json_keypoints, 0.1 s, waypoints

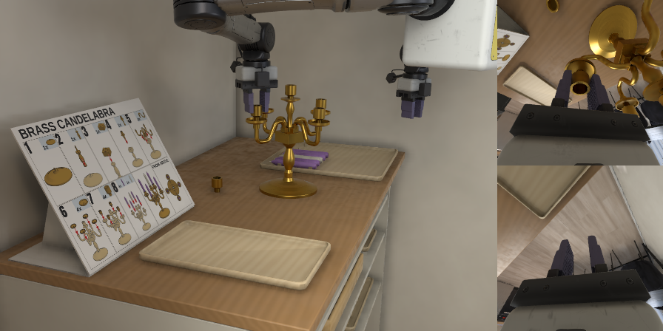R 315 -289 1049, 0 0 -100, -8 -100 0, 28. L 463 199 1099, -1 -1 -100, -37 -93 1, 29. Base. Camera -547 1145 1321, 71 -65 -26, -67 -74 1
{"right": {"points": [314.6, -289.7, 1169.0, 316.9, -265.6, 1049.0, 313.1, -313.4, 1048.9]}, "left": {"points": [463.7, 199.4, 1219.3, 454.0, 175.9, 1099.5, 472.1, 221.6, 1099.1]}, "base": [0.0, 0.0, 0.000]}

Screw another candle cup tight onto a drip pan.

{"right": {"points": [314.2, -290.1, 1168.9, 316.6, -266.0, 1049.0, 312.7, -313.7, 1048.9]}, "left": {"points": [463.1, 198.2, 1218.6, 441.4, 192.2, 1098.7, 484.0, 204.0, 1098.6]}, "base": [0.0, 0.1, 0.000]}
